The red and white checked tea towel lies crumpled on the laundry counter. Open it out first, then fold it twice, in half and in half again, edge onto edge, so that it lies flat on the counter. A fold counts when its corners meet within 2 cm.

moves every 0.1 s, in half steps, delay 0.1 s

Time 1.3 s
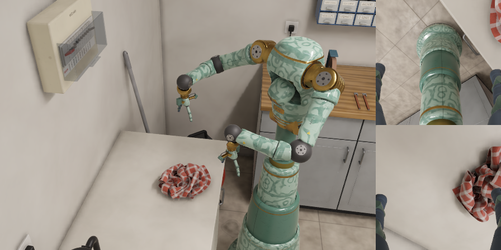C536 R497758630500600500556500417083t500451596i500549597e537718678 L542770552500600500444500583083t500550596i500451597e601732531

R504498499 L504498499
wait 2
R504496500e497506499 Le496506500
Re496510500
Re495512498 Le495512498
Re495514498 L503496501e494512496
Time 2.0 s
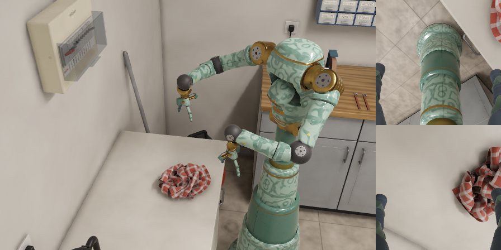C536 R497758630500600500556500417083t500451596i500549597e537719679 L542770552500600500444500583083t500550596i500451597e601734531

Re493516498 Le494516496
Re493518498 Le492518496
Re493520498 Le492520495
Re492524496 Le492522495
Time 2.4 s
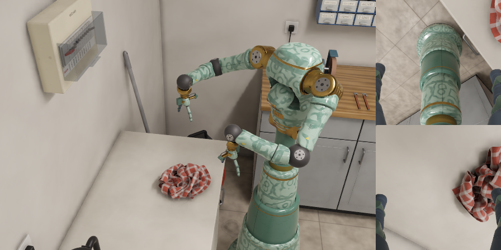C536 R497758630500600500556500417083t500451596i500549597e536722679 L542769552500600500444500583083t500550596i500451597e600737530

Re490526497 L504498499e490524495
Re490526497 Le490526495
Re490528495 Le488528496
Re489530493 Le487528494
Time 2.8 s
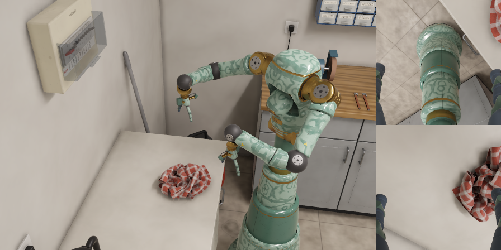C536 R497757630500600500556500417083t500451596i500549597e535727679 L542769552500600500444500583083t500550596i500451597e599742529

Re489530493 Le485528495
R502496499e486530492 Le484522491
Re486532492 Le484512485
Re488530492 L504498499e485506478
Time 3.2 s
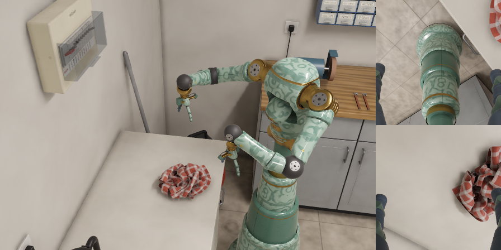C536 R496757630500600500556500417083t500450596i500549597e532734678 L542769552500600500444500583083t500550596i500451597e596748528

Re488522496 Le485502478
Re487510500 Le486500480
Re488504502 Le487500481
Re488504502 Le487502483
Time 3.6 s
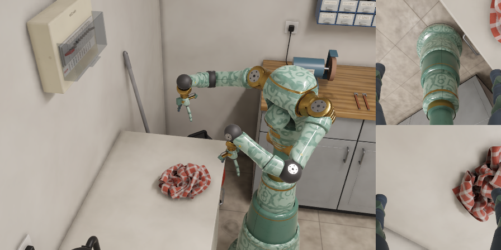C536 R496757630500600500556500417083t500450596i500549597e530738678 L542769552500600500444500583083t500550596i500451597e593749523

Re488504502 Le488504485
Re489506500 Le487504488
Re491506499 Le490504489
Re491506499 Le490504491
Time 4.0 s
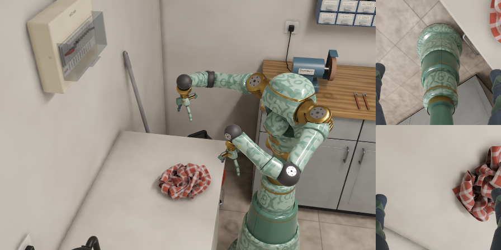C536 R496757630500600500556500417083t500450596i500549597e528738679 L542769552500600500444500583083t500550596i500451597e590750520

Re493506498 Le490504491
Re492508496 Le490506491
Re492514495 Le489508493
Re493514494 Le490508495
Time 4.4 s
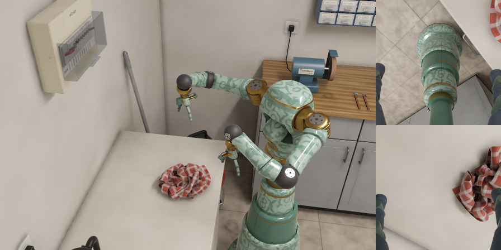C536 R497757630500600500556500417083t500450596i500549597e527739680 L542769552500600500444500583083t500550596i500451597e588751517

R504500499e494508496 L503500501e492504496
Re497504497 Le494502496
L504500499
Re497504497 Le497504499
